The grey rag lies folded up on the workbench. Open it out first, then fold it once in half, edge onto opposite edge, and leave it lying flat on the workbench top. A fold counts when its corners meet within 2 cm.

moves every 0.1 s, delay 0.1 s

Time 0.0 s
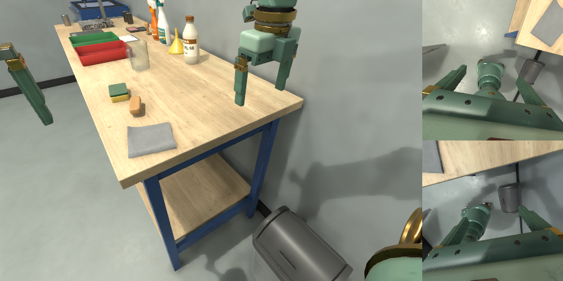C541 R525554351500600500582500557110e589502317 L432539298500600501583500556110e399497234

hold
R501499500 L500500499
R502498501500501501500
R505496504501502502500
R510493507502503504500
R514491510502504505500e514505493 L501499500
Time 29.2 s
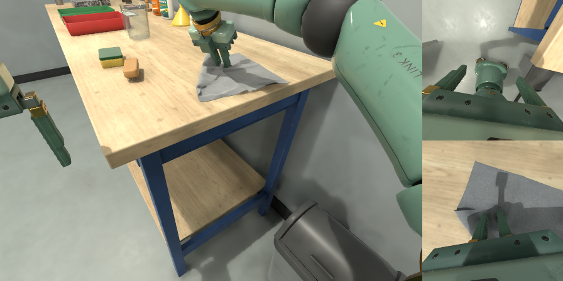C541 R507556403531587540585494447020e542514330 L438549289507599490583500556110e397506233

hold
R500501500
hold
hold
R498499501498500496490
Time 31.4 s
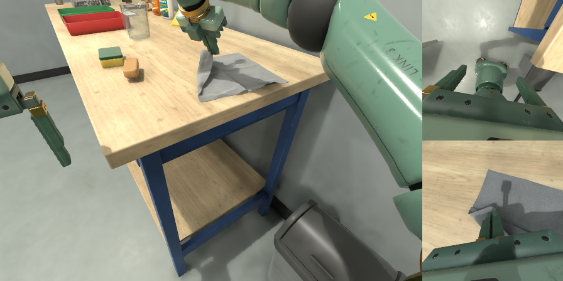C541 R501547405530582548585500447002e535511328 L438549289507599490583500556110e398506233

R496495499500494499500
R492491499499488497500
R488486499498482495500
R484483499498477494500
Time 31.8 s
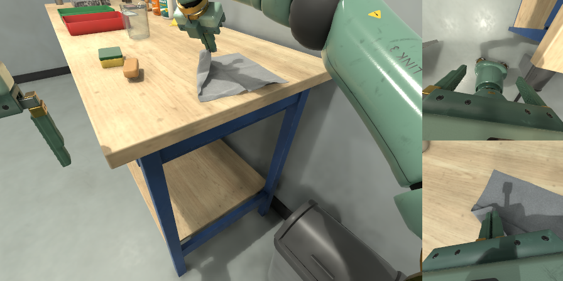C541 R498545405526582551591497458002e536511328 L438549289507599490583500556110e397506233

R480483499498474493500
R477486499498474493500e495496496
R474497499498474493500e494499497
R473508498498474493500
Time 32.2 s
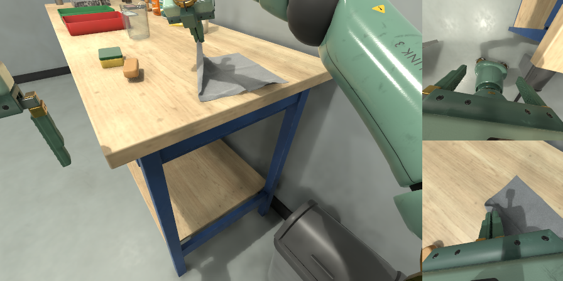C541 R489539404514581556599487495002e534509327 L438550289507599490583500556110e398506233

R476520499497476493500
R478525499497479494500
R483525499498483495500
R487521498499487497500
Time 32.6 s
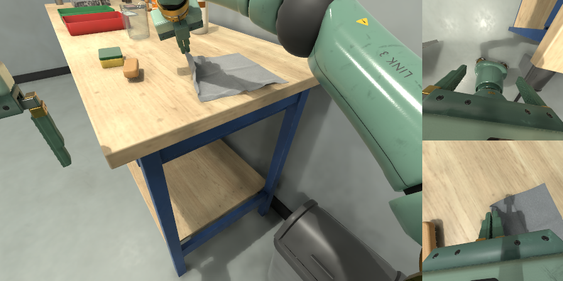C541 R479548404503583556593477528002e532513328 L438550289507599490583500556110e398506233

R490518499499490498500
R493514499499493498500
R496508499499496499500
hold
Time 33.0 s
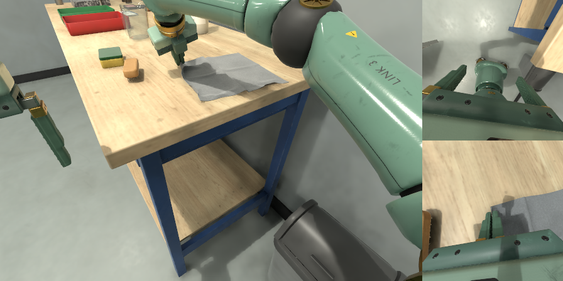C541 R475555404499584555587474541002e531518329 L438550289507599490583500556110e398506233

hold
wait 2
R499499499500500500513
R496499497500500500515
R490499494501500500500
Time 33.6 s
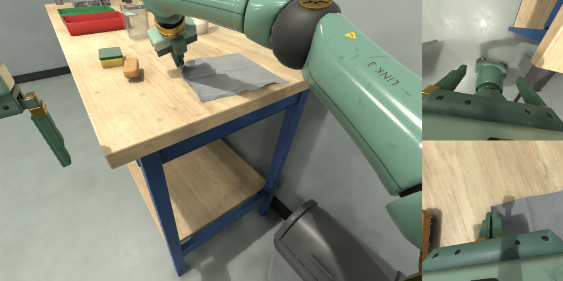C541 R474555404499584554587475541005e531518329 L438550289507599490583500556110e397506233

R486497493502500501504
R487490493503500502500
R490482494503500502504
R495477491501500501500
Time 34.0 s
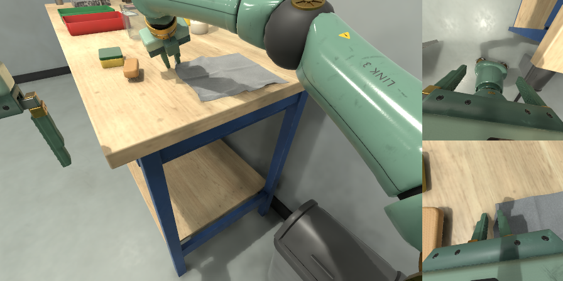C541 R470554402498583556588475540021e529517328 L438550289507599490583500556110e398506233

R500477487498500501508
R511480477491501501500e512483498
R522484467483502499509e517481497
R528485460479502498500e519484499
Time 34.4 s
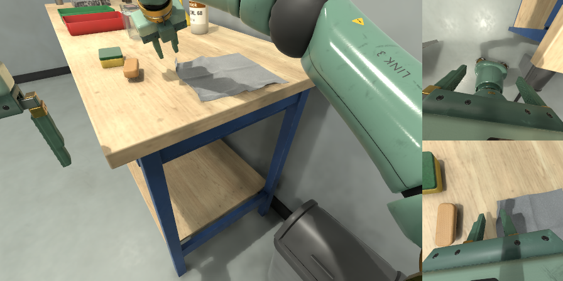C541 R471544394497586550589479541042e533509326 L438550289507599490583500556110e398506233

R529486458477502498500
R530494457477502499500
R529504457479502500500
R526507462482502500500
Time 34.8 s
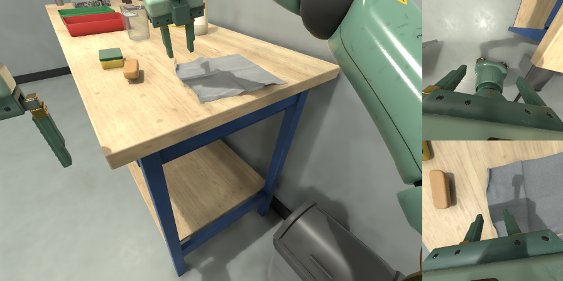C541 R481541379499597525589490544042e540507327 L438550290507599490583499556110e397506233

R522506468484502500500
R516504475488502500500
R511503483491501500500
R507502490
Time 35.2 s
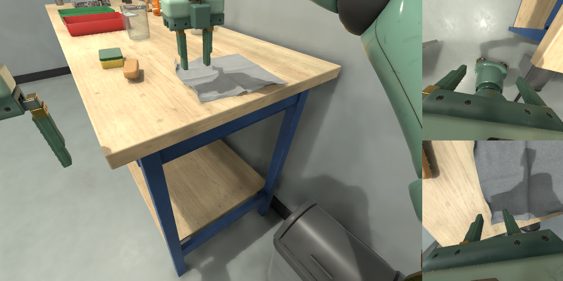C541 R490543365498600504590500543042e552506328 L438550290507599490583500556110e397506233

R503501496
hold
hold
R499509499500500500497
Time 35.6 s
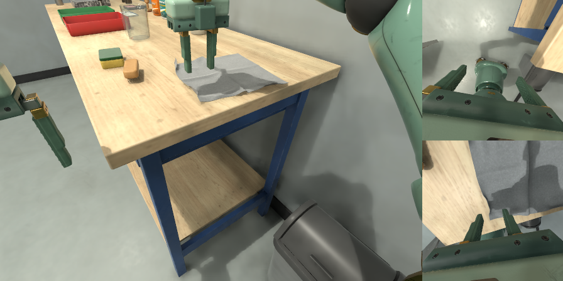C541 R492544363498600500590502543042e553506328 L438550290507599490583500556110e397506233

R498519499500499500495
R498523499
R499522499500499500500
R500517499
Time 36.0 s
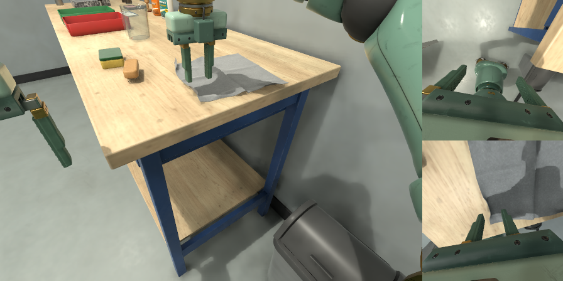C541 R491550363499600499590501544037e554509329 L438550290507599490583500556110e397506233

R500513499
R500510499
R500509499
R500506499
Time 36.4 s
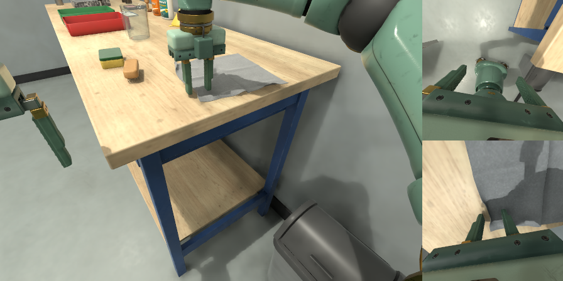C541 R491557362499600500590501544037e555513331 L438550290507599490583500556110e397506233

hold
hold
hold
R503502501499500501488
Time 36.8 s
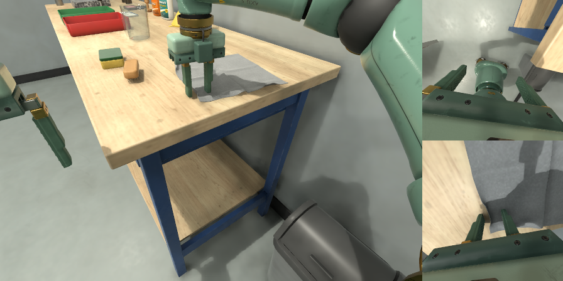C541 R491558363499600500590501544037e555513331 L438550290507599490583500556110e397506233

R506502502499500501481
R506502503
R505502502500500500493
R505502502499500502500
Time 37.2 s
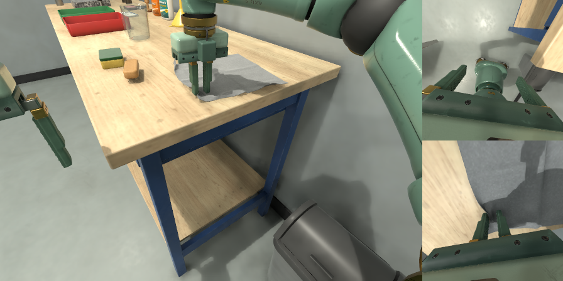C541 R492558364498600499590502544011e557514331 L438550290507599490583500556110e397506233

R505501502498500504496
R505499502497500505500
R504498502498500504495
R504498501498500503500
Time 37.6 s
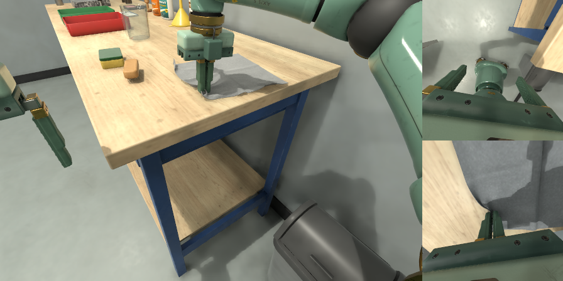C541 R494558364492600496589509544002e560515331 L438550290507599490583500556110e397506233

R503498500499500502500
hold
R501498500
R505490501
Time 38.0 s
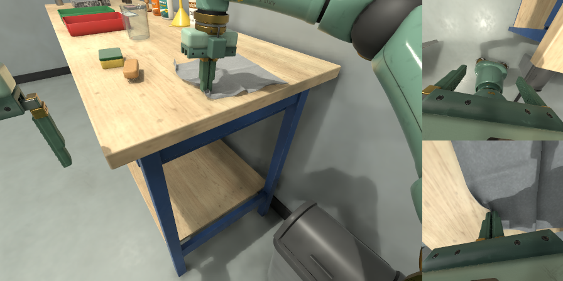C541 R495557365490599495589511544002e561516331 L438550290507599490583500556110e397506233

R509482503
R510480504
R509483503
R505489502
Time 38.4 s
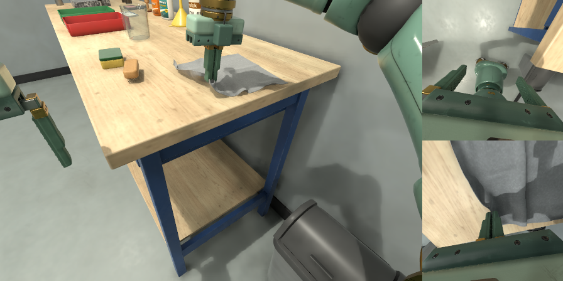C541 R498551366490599495589511544002e562513330 L438550290507599490583500556110e397506233

hold
hold
hold
hold
R507493502501500503500
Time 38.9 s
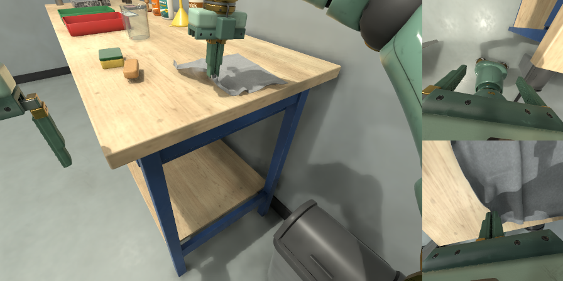C541 R499549367491599495589511544002e562512330 L438550290507599490583500556110e397506233

R514485505502500505500
R522477509504500507500
R526473511505499508500
R530474513503499509500
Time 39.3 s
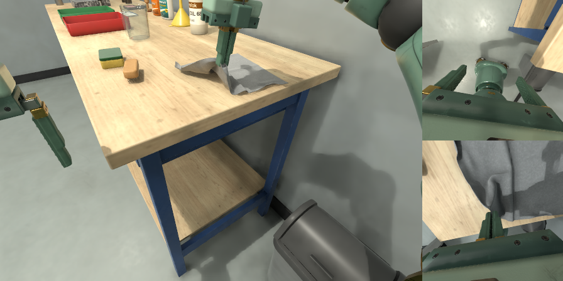C541 R506542370482598500588516545002e568512329 L438550290507599490583500556110e397506233

R534479515501500508500
R536493516498500506500
R536507515496499504500
R532520514494499503500
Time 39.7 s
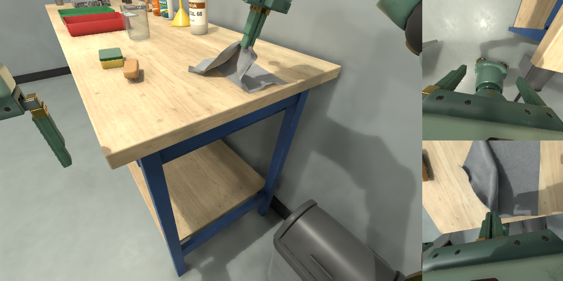C541 R522537377471596498585526545002e579514326 L438550290507599490583500556110e397506233

R527527512493500502500
R521526509494500501500
R516522506496500500500
R513519505497500500500
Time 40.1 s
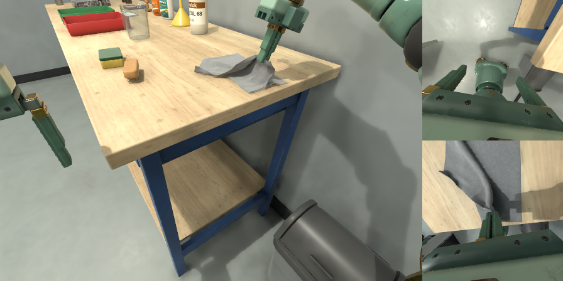C541 R531547381469595490584532543002e581519327 L438550290507599490583500556110e397506233

R512518504496500500500
R510516504496500500500
R508513503
R504507501499500500500
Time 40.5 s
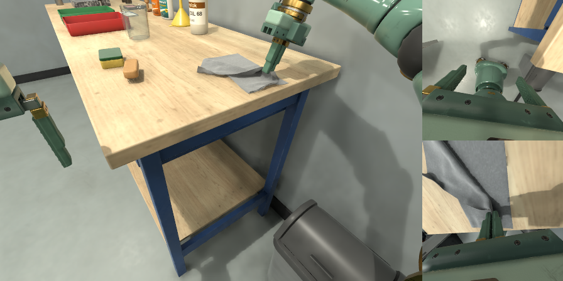C541 R536555383469594485584534542002e581523328 L438550290507599490583500556110e397506233

hold
hold
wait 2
R502499500500500501514
R505499501500500501515
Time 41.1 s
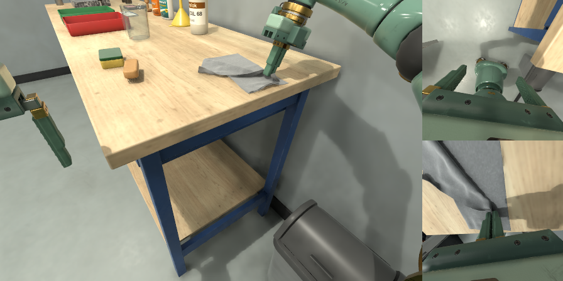C541 R536556384470594485584534541002e581523328 L438550290507599490583500556110e397506233

R510499504
R513498506500500500503
R513492506501500500500
R511485505502500500504
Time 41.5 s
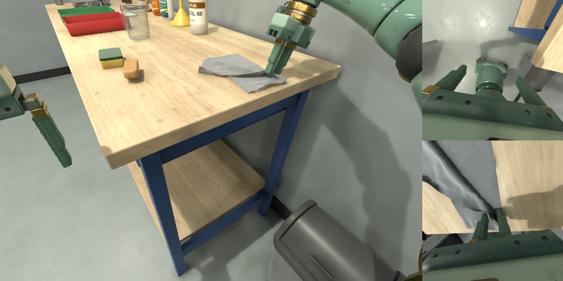C541 R540556385469594485584535541020e581523328 L438550290507599490583500556110e397506233

R506479503503499500500
R499477502504497500506
R484480502507491501500
R468484502510484503506
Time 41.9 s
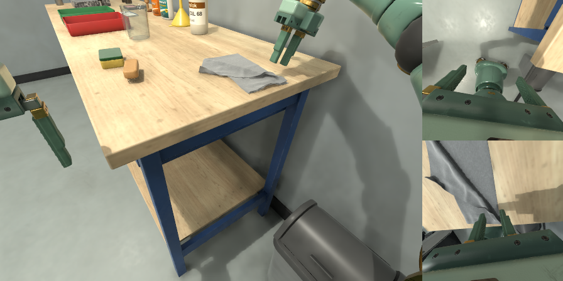C541 R543548387468594488583534545030e579520328 L438550290507599490583500556110e397506233

R457486502512480503500
R453486502513478504504
R451488502514477504500
R451493502514477505500
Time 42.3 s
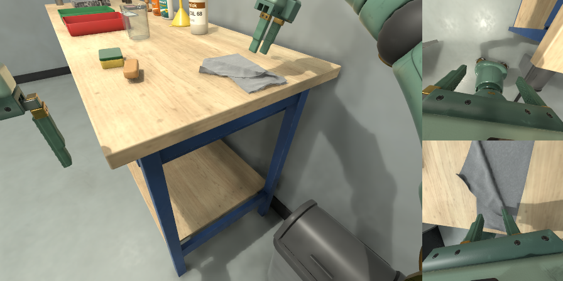C541 R526542388467594495566527570040e571518330 L438550290507599490583500556110e397506233

R451500502514478505500
R453504502514478505500
R459505502513481504500
R466504501511484504500
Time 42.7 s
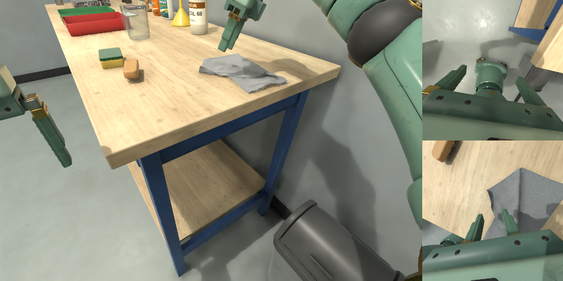C541 R505541389461592502536514592040e561520332 L438550290507599490583500556110e397506233

R475503501509488503500e493501501
R483502501506492502500e495501500
R491500500
R498499499501499501500
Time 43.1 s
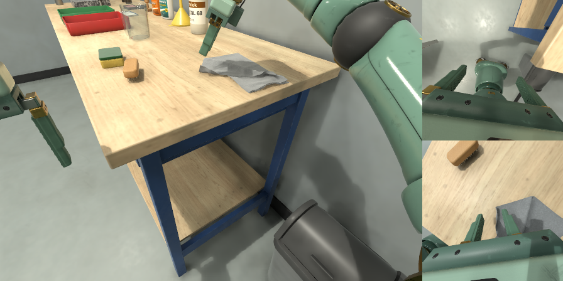C541 R493542390457590506518502598040e556520333 L438550289507599490583500556110e397506233

hold
hold
R502506501500506497494
R503513502499511495488
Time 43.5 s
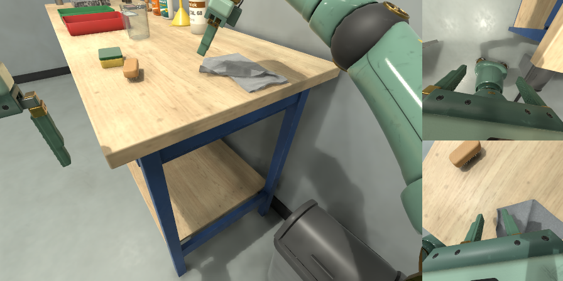C541 R493542390456590506517501599040e556521333 L438549289507599490583500556110e397506233

R504517502499514494500
R504518502499514493500
R503518502499509495500
R501516500
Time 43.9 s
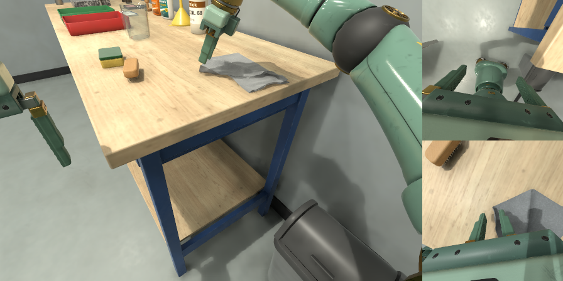C541 R494549391466593512535500594028e557522333 L438550289507599490583500556110e397506233

R502515500
R501512499
R500507499
hold
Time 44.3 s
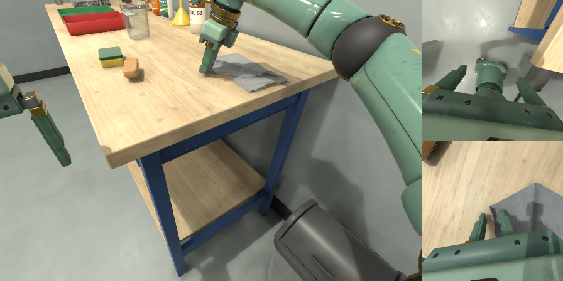C541 R495556391468594513537500593028e559525334 L438549289507599490583500556110e397506233

hold
R501499499500500500472
hold
hold
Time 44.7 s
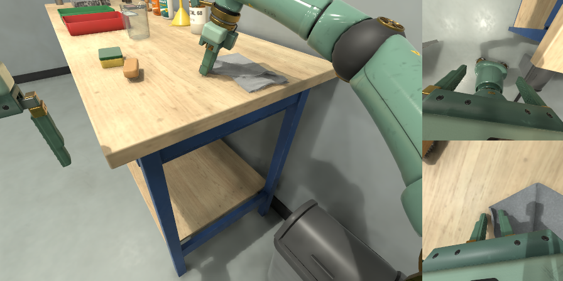C541 R495556391468594512537500593010e559526334 L438550289507599490583500556110e398506233

hold
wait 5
R503492504
R506485509
R507483509
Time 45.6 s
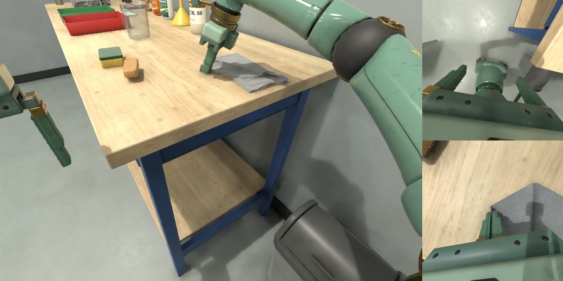C541 R495555392468594512537500593002e559525334 L438550289507599490583500556110e397506233

R506486507
R503491504
hold
hold
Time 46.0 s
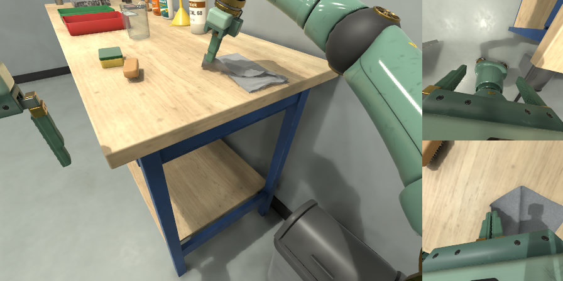C541 R497550395468594512537501593002e555522333 L438550289507599490583500556110e398506233

hold
R505493506501505503500
R509487513502511506500
R514481519503516509500
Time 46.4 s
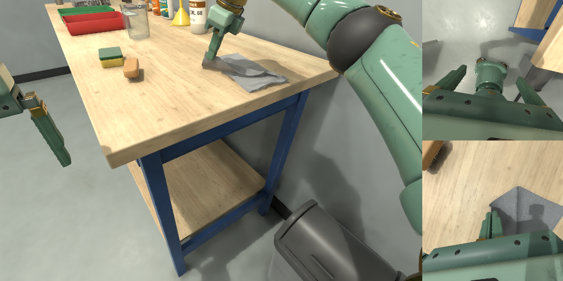C541 R499548397466593515542501591002e555522333 L438550289507599490583500556110e398506233

R517478524504520510500
R520480529506522511500
R522487532507522512500
R522501533505521512500e517506499
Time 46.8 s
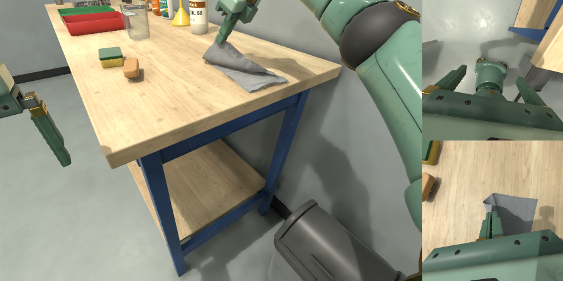C541 R506540408459586531566504575002e560520333 L438550289507599490583500556110e398506233

R521515531504519510500e515510501
R517522527503516508500
R514523521502513506500
R512521516501511505500
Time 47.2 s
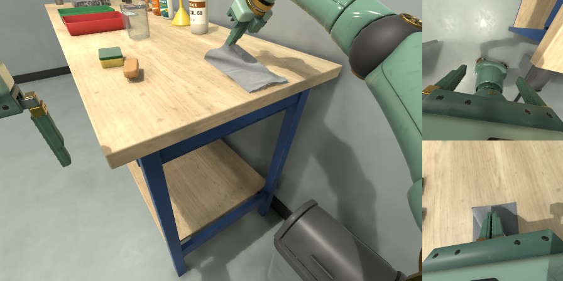C541 R515548422458578547583512554002e566526333 L438550289507599490583500556110e397506233

R509518512501508504500
R507515510502506503500
R506512508502505503500
R504507504501503502500
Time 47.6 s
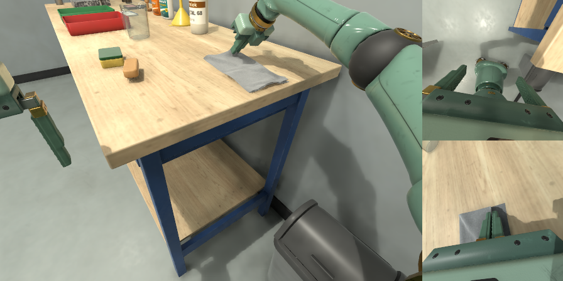C541 R518554427459575552587515546002e567529333 L438550289507599490583500556110e397506233

hold
hold
hold
R502500500500500500514
R504500502500500500516
